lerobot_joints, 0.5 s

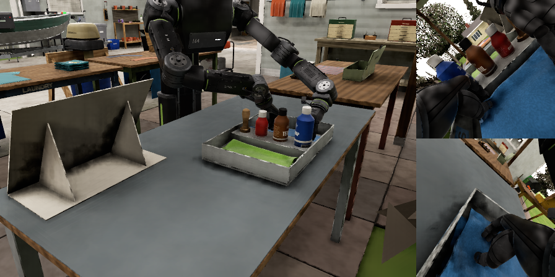R joints 53 18 -81 81 75 -53 -38, 450 49 830, 1 -6 -100, -5 100 -6, 30, tips 12 18 104, 18 61 105, 3 61 106, -11 61 102, -24 62 92. L joints 56 14 -64 36 110 -54 -83, 613 64 834, 5 -21 -98, -22 95 -21, 0, tips 16 -41 101, 18 -53 107, 3 -47 105, -11 -42 102, -23 -44 92. Torso joints 793. Base. Camera 1243 -851 1260, -74 56 -37, 61 79 0
{"right_j1.pos": 52.6, "right_j2.pos": 18.2, "right_j3.pos": -81.0, "right_j4.pos": 81.2, "right_j5.pos": 75.2, "right_j6.pos": -53.3, "right_j7.pos": -38.4, "right_grip.pos": 38, "right_thumb_x.pos": 12.4, "right_thumb_y.pos": 18.0, "right_thumb_z.pos": 104.1, "right_index_x.pos": 18.0, "right_index_y.pos": 61.0, "right_index_z.pos": 104.9, "right_middle_x.pos": 3.3, "right_middle_y.pos": 61.0, "right_middle_z.pos": 105.5, "right_ring_x.pos": -10.8, "right_ring_y.pos": 61.2, "right_ring_z.pos": 102.3, "right_little_x.pos": -23.5, "right_little_y.pos": 62.2, "right_little_z.pos": 92.1, "left_j1.pos": 55.5, "left_j2.pos": 14.4, "left_j3.pos": -64.0, "left_j4.pos": 36.1, "left_j5.pos": 109.8, "left_j6.pos": -54.5, "left_j7.pos": -83.3, "left_grip.pos": 0, "left_thumb_x.pos": 15.9, "left_thumb_y.pos": -40.8, "left_thumb_z.pos": 101.4, "left_index_x.pos": 18.5, "left_index_y.pos": -52.7, "left_index_z.pos": 106.8, "left_middle_x.pos": 3.2, "left_middle_y.pos": -47.3, "left_middle_z.pos": 105.1, "left_ring_x.pos": -10.8, "left_ring_y.pos": -42.1, "left_ring_z.pos": 102.5, "left_little_x.pos": -23.3, "left_little_y.pos": -43.6, "left_little_z.pos": 92.1, "t1.pos": 793.2, "forward.pos": 0.0, "left.pos": 0.0, "turn_left.pos": 0.0}

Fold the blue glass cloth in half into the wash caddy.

{"right_j1.pos": 53.3, "right_j2.pos": 18.9, "right_j3.pos": -81.1, "right_j4.pos": 80.8, "right_j5.pos": 77.3, "right_j6.pos": -55.4, "right_j7.pos": -42.6, "right_grip.pos": 36, "right_thumb_x.pos": 12.5, "right_thumb_y.pos": 19.4, "right_thumb_z.pos": 104.1, "right_index_x.pos": 18.0, "right_index_y.pos": 60.9, "right_index_z.pos": 104.8, "right_middle_x.pos": 3.3, "right_middle_y.pos": 61.0, "right_middle_z.pos": 104.5, "right_ring_x.pos": -10.8, "right_ring_y.pos": 58.7, "right_ring_z.pos": 102.3, "right_little_x.pos": -23.5, "right_little_y.pos": 60.3, "right_little_z.pos": 92.1, "left_j1.pos": 55.5, "left_j2.pos": 14.4, "left_j3.pos": -64.0, "left_j4.pos": 36.1, "left_j5.pos": 109.8, "left_j6.pos": -54.5, "left_j7.pos": -83.3, "left_grip.pos": 0, "left_thumb_x.pos": 18.7, "left_thumb_y.pos": -71.2, "left_thumb_z.pos": 79.3, "left_index_x.pos": 15.7, "left_index_y.pos": -24.3, "left_index_z.pos": 93.3, "left_middle_x.pos": 4.5, "left_middle_y.pos": -36.2, "left_middle_z.pos": 99.1, "left_ring_x.pos": -10.7, "left_ring_y.pos": -42.7, "left_ring_z.pos": 101.6, "left_little_x.pos": -23.3, "left_little_y.pos": -43.5, "left_little_z.pos": 92.1, "t1.pos": 793.1, "forward.pos": -0.2, "left.pos": 0.0, "turn_left.pos": 0.0}
